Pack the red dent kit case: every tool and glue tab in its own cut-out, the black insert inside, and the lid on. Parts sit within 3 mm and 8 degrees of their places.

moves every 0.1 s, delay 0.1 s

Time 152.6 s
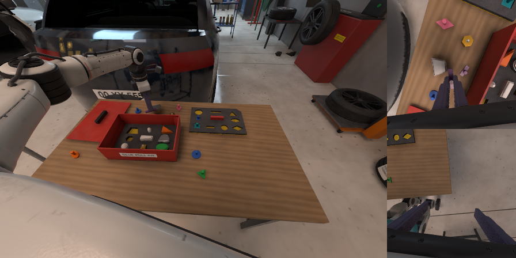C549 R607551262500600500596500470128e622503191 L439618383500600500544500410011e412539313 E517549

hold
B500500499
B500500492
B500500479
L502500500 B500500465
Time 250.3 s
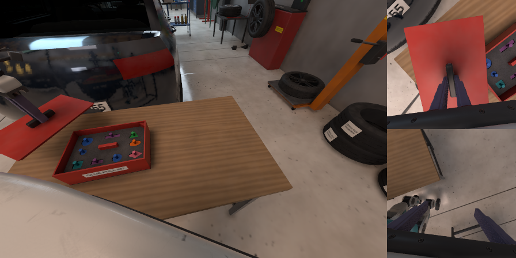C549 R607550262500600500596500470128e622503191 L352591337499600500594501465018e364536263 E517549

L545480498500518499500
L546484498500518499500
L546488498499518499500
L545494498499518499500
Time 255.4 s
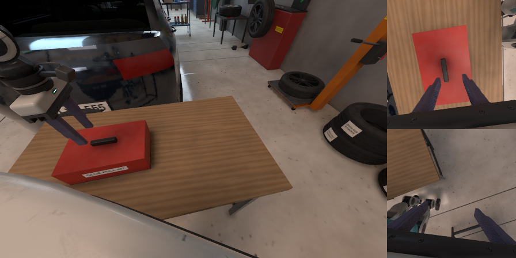C549 R607550262500600500596500470128e622503191 L409585313501600501522501402060e362536256 E517549

L499496497
hold
hold
hold
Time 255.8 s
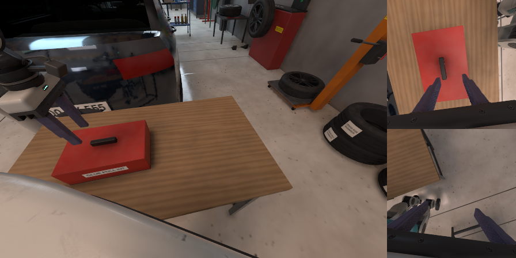C549 R607550262500600500596500470128e622503191 L408582311501600501522501402060e361536255 E517549

hold
hold
hold
hold
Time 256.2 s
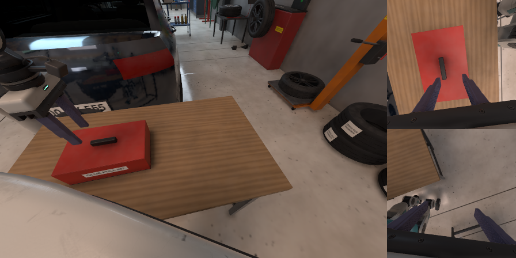C549 R607550262500600500596500470128e622503191 L408582311501600501522500402060e362536255 E517549

hold
hold
hold
hold
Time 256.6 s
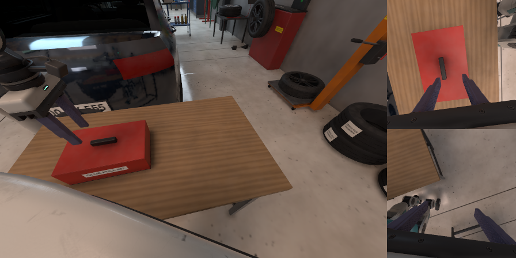C549 R607550262500600500596500470128e622503191 L408582311501600501522500402060e362536256 E517549

done
